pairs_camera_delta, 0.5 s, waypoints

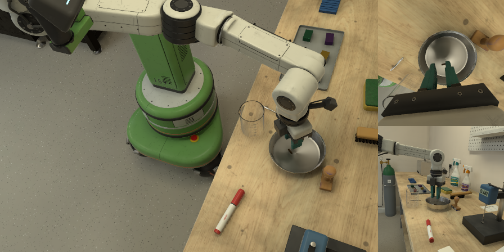R 281 36 964, 24 49 84, 35 76 -55, 24. Camera 1844, -18 -51 -84

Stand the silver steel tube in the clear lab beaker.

position x=+12 y=-64 z=+14 rotation rx=+7.3 ry=+28.7 rz=+12.2
